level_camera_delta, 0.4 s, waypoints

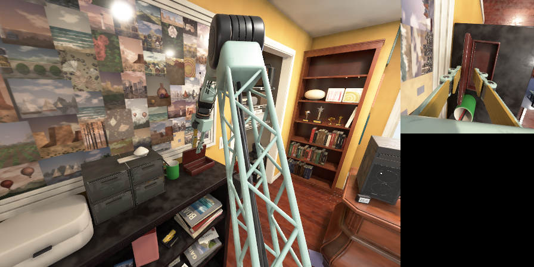R -27 397 927, -17 96 20, 63 27 -73, 38. Camera 545, 0 30 95, 100 0 0

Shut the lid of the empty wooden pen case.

R543535451499500500499
